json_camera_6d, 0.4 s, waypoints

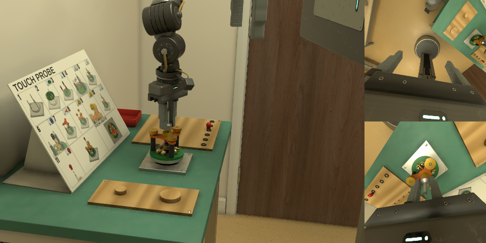R -40 5 1382, -3 94 35, -63 25 -73, 23. L 110 -166 871, -3 94 34, -18 -34 92, 110. Camera 592, 3 -94 -34
{"right": {"position": [-0.040, 0.005, 1.382], "rotation": [0.772, 0.246, -0.586, -0.635, 0.249, -0.732], "gripper": 0.023}, "left": {"position": [0.110, -0.166, 0.871], "rotation": [-0.983, 0.036, -0.182, -0.184, -0.343, 0.921], "gripper": 0.110}}

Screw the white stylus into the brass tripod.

{"right": {"position": [-0.040, 0.006, 1.382], "rotation": [0.434, 0.321, -0.842, -0.900, 0.121, -0.418], "gripper": 0.013}, "left": {"position": [0.110, -0.166, 0.871], "rotation": [-0.983, 0.037, -0.182, -0.183, -0.343, 0.921], "gripper": 0.110}}
